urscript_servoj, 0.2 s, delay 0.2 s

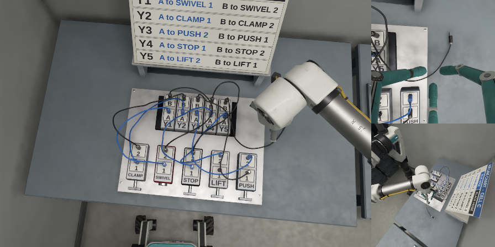R joints 104 55 -103 99 -99 89 -15, 553 -305 184, 15 -21 -97, -54 -84 10, 26, tips 0 -20 200, 17 10 199, -17 10 200. Torso joints 386. Base. Camera 310 -67 1083, 24 1 -97, 2 -100 -1
servoj([1.8135, 0.9677, -1.7911, 1.7257, -1.7200, 1.5500, -0.2593])
rq_move(217)
set_thumb([0.000, -0.020, 0.200])
set_index([0.017, 0.010, 0.199])
set_middle([-0.017, 0.010, 0.200])
set_torso([0.386])
set_base([0.000, 0.000, 0.0000])

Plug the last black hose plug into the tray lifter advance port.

servoj([1.7910, 1.0448, -1.8288, 1.7898, -1.8935, 1.4272, -0.4922])
set_thumb([0.000, -0.019, 0.200])
set_index([0.016, 0.009, 0.200])
set_middle([-0.016, 0.010, 0.200])
set_base([0.000, 0.000, -0.0001])
